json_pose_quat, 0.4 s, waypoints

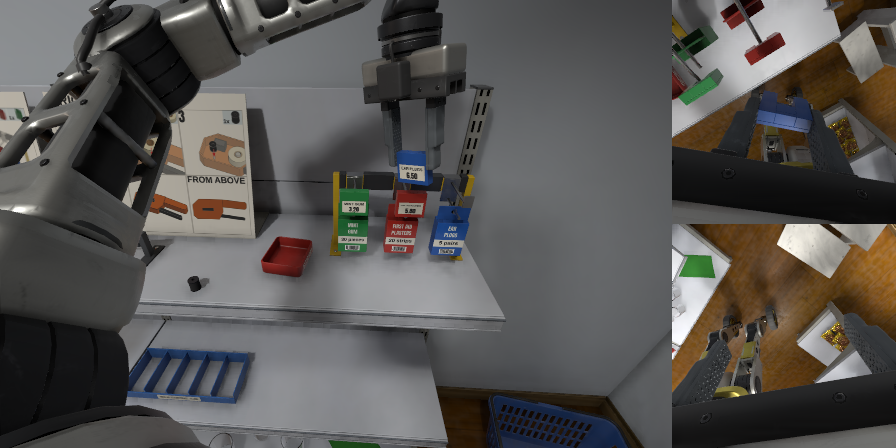R 388 -383 244, 0 0 -100, 0 -100 0, 110. L 454 219 250, 2 -18 -98, -8 -98 18, 45. Base. Head 41 32. Camera 108 58 377, 64 55 -53, 65 -76 0
{"right": {"position": [0.388, -0.383, 0.244], "rotation": [0.000, -1.000, 0.002, 0.000], "gripper": 0.110}, "left": {"position": [0.454, 0.219, 0.250], "rotation": [0.091, 0.995, -0.039, 0.012], "gripper": 0.045}, "base": [0.000, 0.000, 0.000], "head": [0.707, 0.560]}

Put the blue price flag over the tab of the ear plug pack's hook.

{"left": {"position": [0.528, 0.174, 0.246], "rotation": [0.112, 0.956, 0.267, 0.045], "gripper": 0.039}}
